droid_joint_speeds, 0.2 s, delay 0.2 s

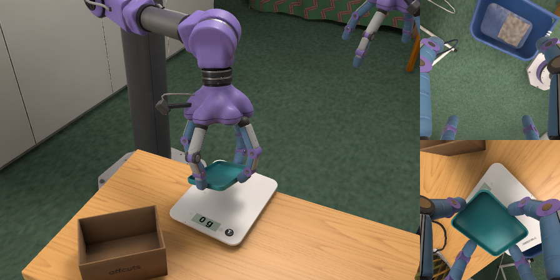R joints 28 -3 69 16 -96 -75, 721 -273 108, 29 -17 -94, -23 94 -24, 114, tips 0 -67 178, 55 0 178, 0 67 179, -50 0 178. L joints 49 0 55 47 -131 138, 736 258 232, 0 0 -100, 0 -100 0, 195, tips 0 110 179, 110 0 179, 0 -110 179, -110 0 179. Camera 1199 -715 679, -60 52 -60, 64 76 1

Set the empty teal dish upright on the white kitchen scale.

[0.38, 0.04, -0.73, 0.28, -0.04, -0.09, 0.49, 0.000, 0.000, 0.000, 0.000, 0.000, 0.000, 0.000, 0.000, 0.000, 0.000, 0.000, 0.000, 0.00, 0.00, 0.00, 0.00, 0.00, 0.00, 0.00, 0.000, 0.000, 0.000, 0.000, 0.000, 0.000, 0.000, 0.000, 0.000, 0.000, 0.000, 0.000]
